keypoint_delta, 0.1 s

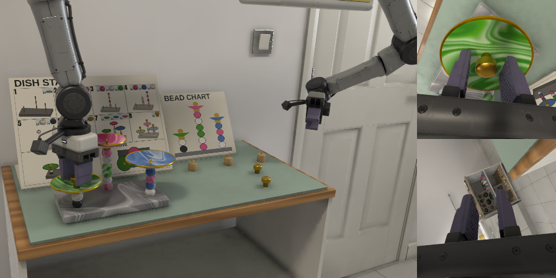R 352 334 1342, -26 44 -86, 13 90 42, 26. L -276 376 902, 0 100 0, -81 0 59, 39. Base. Camera 1304, 2 29 96, 100 -5 0

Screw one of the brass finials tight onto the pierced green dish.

R500500500 L500500500504500497496500502 B500500500
